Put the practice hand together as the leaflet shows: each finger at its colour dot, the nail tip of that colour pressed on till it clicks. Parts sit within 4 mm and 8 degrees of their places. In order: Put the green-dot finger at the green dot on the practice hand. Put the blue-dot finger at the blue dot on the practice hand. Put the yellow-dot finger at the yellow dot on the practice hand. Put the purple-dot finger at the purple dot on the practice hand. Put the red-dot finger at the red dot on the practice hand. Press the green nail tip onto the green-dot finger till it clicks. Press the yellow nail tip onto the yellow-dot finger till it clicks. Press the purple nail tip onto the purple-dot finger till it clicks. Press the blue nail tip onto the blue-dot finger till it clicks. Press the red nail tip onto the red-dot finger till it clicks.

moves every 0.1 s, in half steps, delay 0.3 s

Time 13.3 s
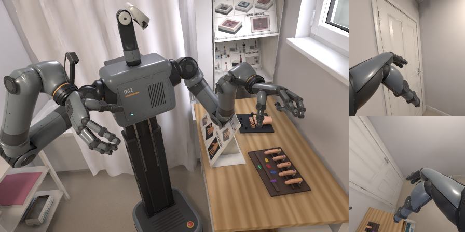C534 R458584369579560515502521402096t517487622i529606623m506607625r482607621e361618393 L569600387503560420436562545096t517513622i529394623m506393625r487460566e544664485

L450466447490512410500e547458518
L437482447494516403500e547454518
L426506450498520398500e546448520
L418536454503526396500e545444522
L420570463511530392500e544440525
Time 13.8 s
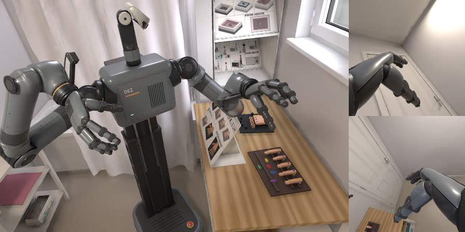C534 R458584369579560515502521402096t517487622i529606623m506607625r482607621e361618393 L561587372536536414503592539096t517513622i529394623m506393625r487460566e558654488

L430606475517534392500e541438529
L449642489525540393500e539434530
L474672508533542395500e534430530
L510700533544542399500e529428533
L545708561553544406500
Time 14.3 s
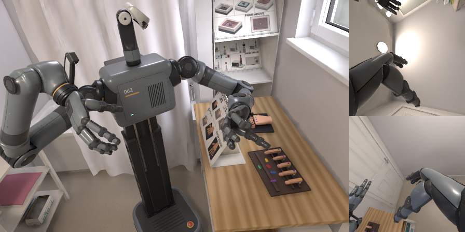C534 R458584369579559515502521402096t517487622i529606623m506607625r482607621e361618393 L542601362536507407580549534096t517513622i529394623m506393625r487460566e569638494

L578708594561544413500
L602694623567542421500
L614674646572540429500
L607650660575540439500
L591622663577542448500
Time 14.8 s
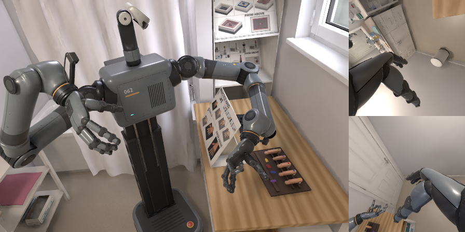C534 R458584369579560515502521402096t517487622i529606623m506607625r482607621e361618393 L550659378507531405585449490096t517513622i529394623m506393625r487460566e577620503

L577592654576540456500e504468489
L571564642572534461500e504466480
L568540630566530465500e503476478
L569520620561524468500e503482484
L567504607554520472500e501482485
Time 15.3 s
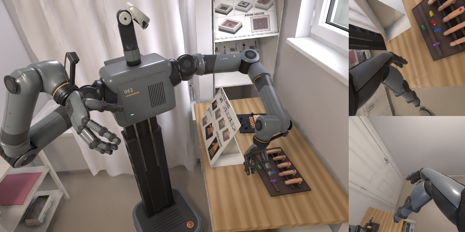C534 R458584369579560515502521402096t517487622i529606623m506607625r482607621e361618393 L573693417506578437542441431096t517513622i529394623m506393625r487460566e578607507

Re500500500 L562492592549516474500e502484488
L556486580544512477500e500486487
L545482566536508480500e500490494
L536480550528504486500e500490494
L524486535520504490500
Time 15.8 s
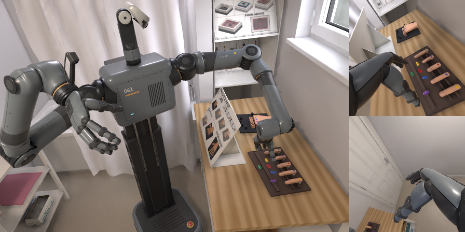C534 R458584369579560515502521402096t517487622i529606623m506607625r482607621e361618393 L594698452524596485510483402096t517513622i529394623m506393625r487460566e579600504

L515492520513502492500
L508496509
hold
hold
L499502504t500499500m500501500
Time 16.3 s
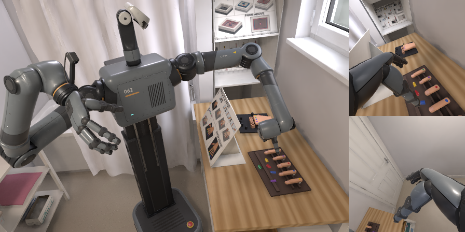C534 R458584369579560515502521402096t517487622i529606623m506607625r482607621e361618393 L602694463534594503505502400096t517513622i529394623m506393625r487460566e579598503

L508518522499500502500t500494502i499506501m500506500
L516534541500500506500t500489502i499511501m500512500
L521540551500500506500t500486502i499511501m500512500
L522542554500500506500t500489500i499512500m500512500
L522544554499500508500t500491499i499512500m500512500
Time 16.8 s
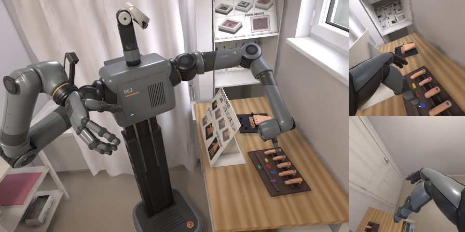C534 R458584369579559515502521402096t517487622i529606623m506607625r482607621e361618393 L604697466533594504506502400096t517510623i529398625m506397625r487460566e578598503

L521544551497500508500t500492499i499511500m500512500
L518544548498500506500t500488500i499511500m500512500
L517546544501500504500t500488500i499512500m500512500
L509548528499500504500t500489500i499506500m500505500
L504544512t500492500i499505500m500505500
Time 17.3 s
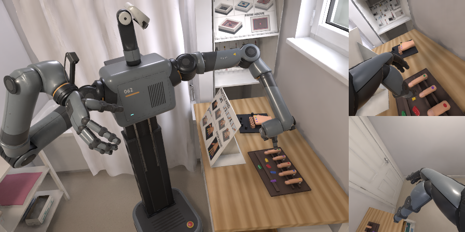C534 R458584369579560515502521402096t517487622i529606623m506607625r482607621e361618393 L609709480526596503506502400059t517492623i527417625m506417625r487460566e578601508

L501526503500500500500t500498500i500503500m500503500
L500508500t500498500
Lt500495499i500504499m500504499
Lt500499500i500500499m500501500
Li500499500
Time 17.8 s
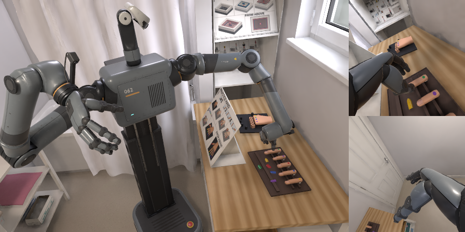C534 R458584369579560515502521402096t517487622i529606623m506607625r482607621e361618393 L611719486524597503506502400036t517480624i526427625m506427625r487460566e578606507

hold
hold
L494520498500502500500t500499500
L488542498500504500500t500493499i500503499m500503499r500500499
L492546499t500498500i500502500m500502500r500500501
L497538501t500495499i500503499m500503499r500501500
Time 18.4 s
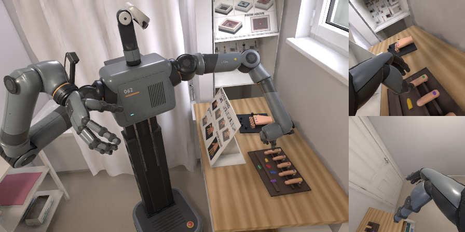C534 R458584369579560515502521402096t517487622i529606623m506607625r482607621e361618393 L611719485524597503506502400034t517478624i526428625m506428625r487460566e578606507

L500522500t501490498i500506500m500505499r500500497
Lt500502500i500500501m500499500r500501500
L499500502m500498501r500500501
Li500497500
hold
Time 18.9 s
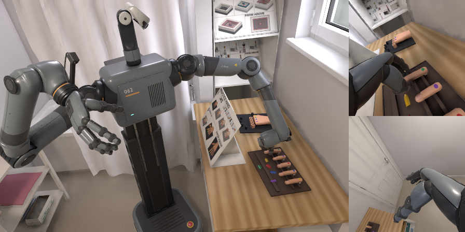C534 R458584369579560515502521402096t517487622i529606623m506607625r482607621e361618393 L610729485524597503504502400020t518470622i525433624m506433623r487460565e578613503

hold
L500482500
L500466500
L500462500
L500466500
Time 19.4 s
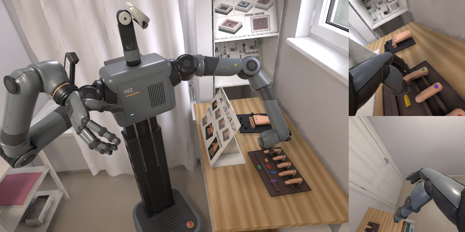C534 R458584369579560515502521402096t517487622i529606623m506607625r482607621e361618393 L610728485524597503504502400030t517476623i526430624m506430625r487460567e578613503

L500480500
hold
hold
hold
hold
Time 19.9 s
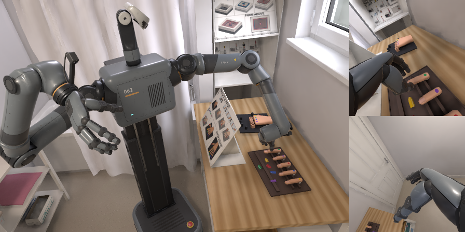C534 R458584369579559515502521402096t517487622i529606623m506607625r482607621e361618393 L609721485524597503504502400030t517476623i526430624m506430625r487460567e578607507

hold
L501506503500508500500
L503512505500514500500
L502520507499514502500
L502526507500512500500
L501530504500508500500
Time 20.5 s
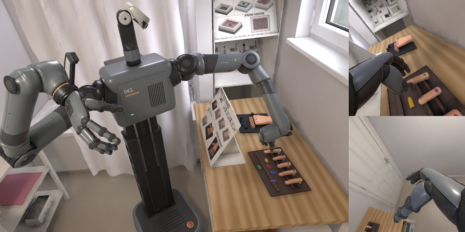C534 R458584369579560515502521402096t517487622i529606623m506607625r482607621e361618393 L610721485524597502502502400030t517476623i526430624m506430625r487460567e578607507

L500528500
L500518500
hold
hold
hold
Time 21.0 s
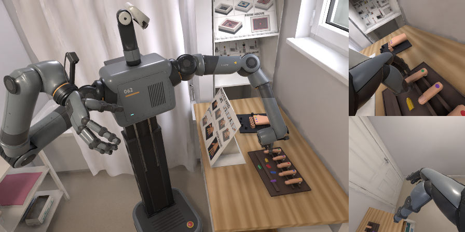C534 R458584369579560515502521402096t517487622i529606623m506607625r482607621e361618393 L610728487524597500493502400030t517476623i526430624m506430625r487460567e578611506

Lt500496500i500504500m500505500
hold
Lt500496500i500504500m500505500
Lt500497500i500504500m500505500
Lt500497500i500504500m500505500
Lt500497500i500504500m500505500
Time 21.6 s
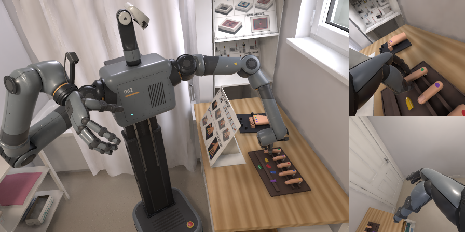C534 R458584369579560515502521402096t517487622i529606623m506607625r482607621e361618393 L610729487524597500493501400023t517473623i525433624m506434625r487460567e578612505

Lt500497500i500504500m500505500
Lt500501500i500504500m500500499
Lm500499499
Lt501489498i500504499m500506498r500500499
Lt502477493i499508497m500511496r500500497
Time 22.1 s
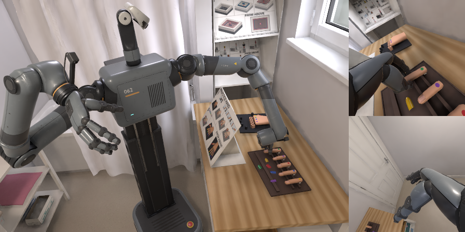C534 R458584369579560515502521402096t517487622i529606623m506607625r482607621e361618393 L610729487524597500493502400016t517471624i525438625m506440625r487460567e578612505

Lt503470489i499512495m500514494
Lr500500497
Li499513495m500515493r500500497
Lr500500497
Lt502486496i499507498m500508497r500500499
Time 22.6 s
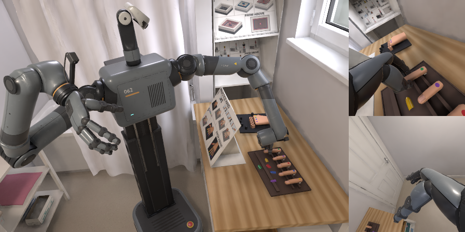C534 R458584369579560515502521402096t517487622i529606623m506607625r482607621e361618393 L610729487524597500493501400012t516469623i525440624m506441624r487460564e578612505

Lt500500499i500500501m500499500r500500502
Lt500501500i500499500
Lt500501500i500499500m500498500
Lt500501500i500498499m500498500
Lt500502500i500497500m500497500
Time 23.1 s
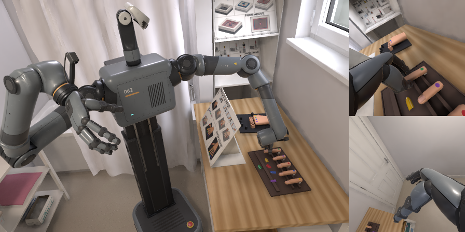C534 R458584369579560515502521402096t517487622i529606623m506607625r482607621e361618393 L610729487524597500493502400015t517471623i525439625m506440625r487460563e578612505

Lt500505500i501494500m500493500r500500501
Lt500503500r500500502
Lt500501500m500496500r500500502
Lr500500502
L500498500499500502500
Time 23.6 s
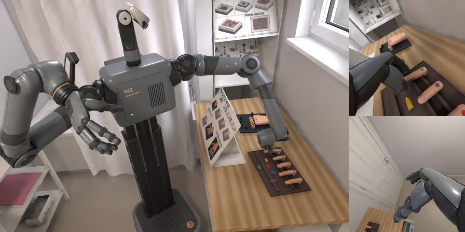C534 R458584369579560515502521402096t517487622i529606623m506607625r482607621e361618393 L610729487524597500493501400024t516475623i525434625m506434625r487460564e578612505

L500498500499500508500
L502498501500502513500
L504498501500502513500
L504498501500502513500
L503498499500502513500
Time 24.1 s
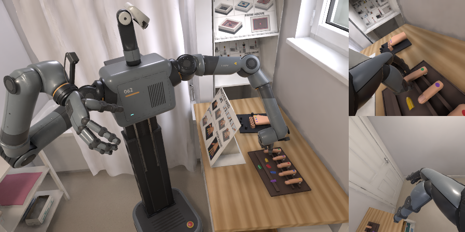C534 R458584369579560515502521402096t517487622i529606623m506607625r482607621e361618393 L610729487520598500492501400026t516475623i525432625m506432625r487460566e578611506

L503498499500502513500
L504500501500502513500
L501500503500500513500
L502498501500500513500
L502498501501502509500
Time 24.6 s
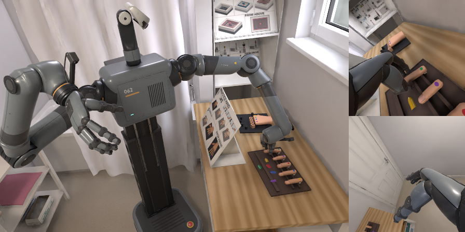C534 R458584369579560515502521402096t517487622i529606623m506607625r482607621e361618393 L611728487509600499491500400026t516475623i525432625m506432625r487460566e578611506

L502500501501502504500
hold
hold
Lt500497500i500503500m500503500
Lt500495500i500505500m500506500
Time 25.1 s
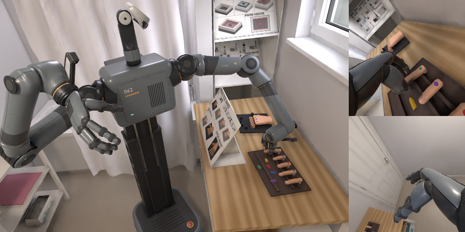C534 R458584369579560515502521402096t517487622i529606623m506607625r482607621e361618393 L611728487500600500489500401026t516475623i525432625m506432625r487460566e578612506

Li499505500
Lt500496500i499506500m500506500
Lt500496500i499506500m500506500
Lt500501500i500504500m500501500
Lt501490497i500505498m500504497r500500499
Lt503479493i499509496m500509495r500500497
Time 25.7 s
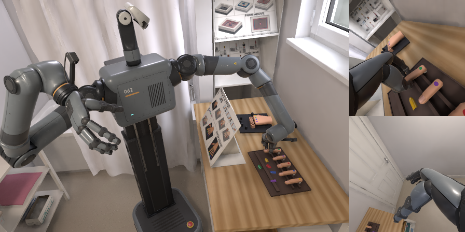C534 R458584369579560515502521402096t517487622i529606623m506607625r482607621e361618393 L611728487500600500489500401016t516471624i525438625m506438625r487460566e578612506

Lt504471489i499512495m500513494
Li499513495r500500497
Li499514495m500513494r500500497
Lr500500497
Lr500500497
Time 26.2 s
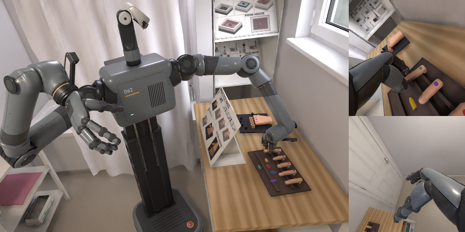C534 R458584369579560515502521402096t517487622i529606623m506607625r482607621e361618393 L611728487500600500489500401012t517469623i525440625m506440624r487460564e578612506

hold
Lr500499497
L499494502
L497464508
L497432516r500499499
L490424541
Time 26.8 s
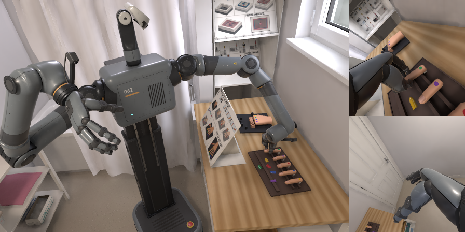C534 R458584369579560515502521402096t517487622i529606623m506607625r482607621e361618393 L611728487500600500489500401012t517468623i525439625m506440624r487460559e578612506

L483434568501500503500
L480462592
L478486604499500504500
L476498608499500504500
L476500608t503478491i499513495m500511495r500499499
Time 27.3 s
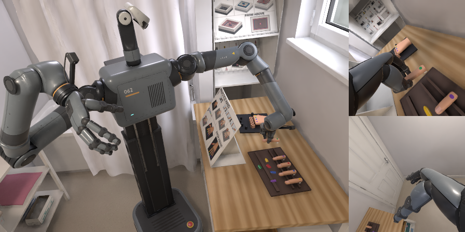C534 R458584369579559515502521402096t517487622i529606623m506607625r482607621e361618393 L609713496500600500489500401012t517468623i525439625m506440624r487458557e576598517

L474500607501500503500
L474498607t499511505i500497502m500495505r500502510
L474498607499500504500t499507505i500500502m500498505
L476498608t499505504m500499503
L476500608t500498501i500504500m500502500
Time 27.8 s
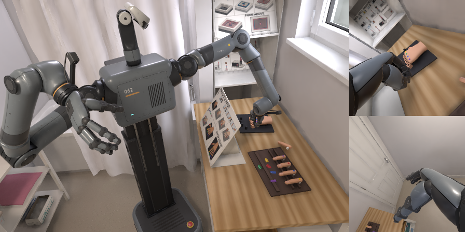C534 R458584369579560515502521402096t517487622i529606623m506607625r482607621e361618393 L602712525497600500489499401000t518455619i524446623m506450620r486457556e570588529

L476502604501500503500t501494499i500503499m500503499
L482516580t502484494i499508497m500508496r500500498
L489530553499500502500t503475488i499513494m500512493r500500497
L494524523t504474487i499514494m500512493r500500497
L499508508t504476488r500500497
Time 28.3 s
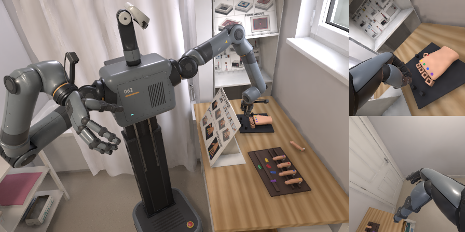C534 R458584369579560515502521402096t517487622i529606623m506607625r482607621e361618393 L595712554495600499489499401000t517460624i524447625m506448624r487460567e566582534

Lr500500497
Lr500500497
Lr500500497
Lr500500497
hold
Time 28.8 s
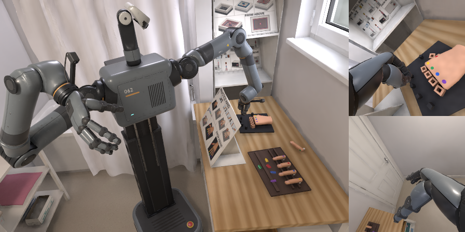C534 R458584369579560515502521402096t517487622i529606623m506607625r482607621e361618393 L594717561494600499489498401000t517455622i524447624m506452623r487460562e567585534

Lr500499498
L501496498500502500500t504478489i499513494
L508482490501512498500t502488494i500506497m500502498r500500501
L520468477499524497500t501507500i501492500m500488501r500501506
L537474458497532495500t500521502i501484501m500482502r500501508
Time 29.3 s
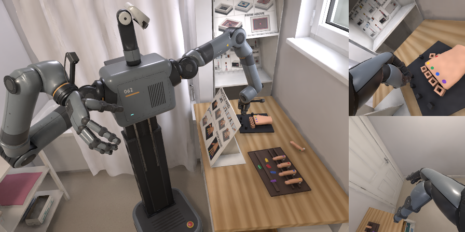C534 R458584369579560515502521402096t517487622i529606623m506607625r482607621e361618393 L594716561494600499489498401000t517455622i524447624m506452623r487459558e567585534

L553486444496534494500t500521502i501487500m500485501r500500507
L562496434496536494500i501489500m500487501
L565500431496536494500
L565502431497536495500
L565500431496536494500t500501500
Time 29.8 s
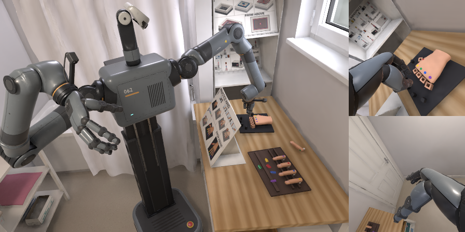C534 R458584369579559515502521402096t517487622i529606623m506607625r482607621e361618393 L601711553497600498467497406019t517471623i525435625m506436624r487460565e565580534

L563500431496536494500i500499500
L563500432496536492500
L565502431496536492500
L565500431496536494500
L565500433496536494500
